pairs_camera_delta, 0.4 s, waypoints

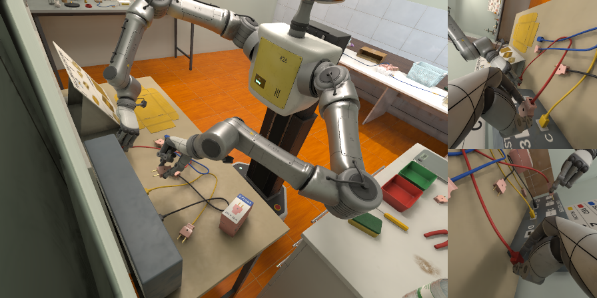R -380 -4 849, -49 84 22, 63 52 -57, 6, tips 16 34 134, 17 65 135, 7 48 68, -11 46 60. L -179 62 693, -63 72 30, 45 65 -61, 14, tips 15 -31 134, 16 -73 135, 7 -49 68, -11 -47 60. Base. Camera 686, 14 -73 -67

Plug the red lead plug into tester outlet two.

R: position x=+0 y=+0 z=+0 rotation rx=+0.1 ry=+0.0 rz=+0.0 grip=-6 thumb thumb_x=+3 thumb_y=+39 thumb_z=-19 index index_x=+9 index_y=-43 index_z=-26 middle middle_x=+0 middle_y=+0 middle_z=+0 ring ring_x=+0 ring_y=+0 ring_z=+0 | L: position x=+36 y=+57 z=-45 rotation rx=+1.0 ry=-5.1 rz=-5.0 grip=-14 thumb thumb_x=+4 thumb_y=-40 thumb_z=-18 index index_x=+9 index_y=+42 index_z=-21 middle middle_x=+0 middle_y=+0 middle_z=+0 ring ring_x=+0 ring_y=+1 ring_z=+0
